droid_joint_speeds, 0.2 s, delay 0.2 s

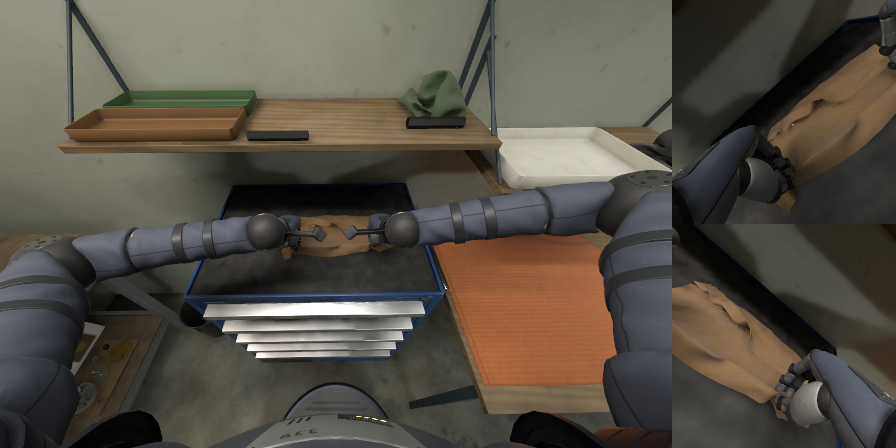R joints 92 37 -116 116 36 -64 96, 522 -110 999, 4 1 -100, 100 6 4, 0, tips 16 43 123, 21 57 125, 4 55 124, -12 52 122, -28 53 109. L joints 68 42 -89 117 31 -76 79, 515 116 999, 4 0 -100, -100 5 -4, 0, tips 14 -36 125, 21 -49 125, 3 -48 126, -13 -47 122, -28 -49 109. Torso joints 817. Base. Head 0 49. Camera 128 0 1526, 66 0 -75, 0 -100 0

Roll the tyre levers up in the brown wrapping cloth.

[0.05, 0.02, 0.03, -0.02, 0.06, 0.02, -0.06, 1.00, 0.000, 0.000, 0.000, 0.000, 0.000, 0.000, 0.000, 0.000, 0.000, 0.000, 0.000, 0.000, 0.000, 0.000, 0.000, 0.04, -0.01, 0.02, -0.01, -0.01, -0.01, -0.03, 1.00, 0.000, 0.000, 0.000, 0.000, 0.000, 0.000, 0.000, 0.000, 0.000, 0.000, 0.000, 0.000, 0.000, 0.000, 0.000, 0.000, 0.000, 0.000, 0.00, 0.00, 0.00]
